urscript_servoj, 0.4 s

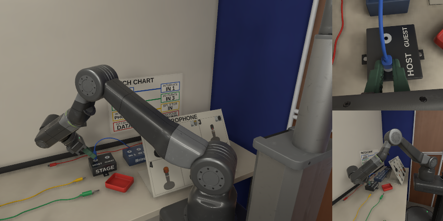R joints -41 67 57 -28 84 141, 602 251 79, 0 -62 -78, -100 0 0, 14. Torso joints 539. Base. Camera -358 388 631, 83 -45 -34, -48 -88 1
servoj([-0.7078, 1.1713, 0.9930, -0.4933, 1.4670, 2.4527])
rq_move(223)
set_torso([0.539])
set_base([0.000, 0.000, 0.0000])

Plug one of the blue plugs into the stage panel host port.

servoj([-0.7061, 1.1848, 0.9952, -0.4904, 1.4518, 2.4562])
rq_move(255)
set_base([0.000, 0.000, 0.0004])
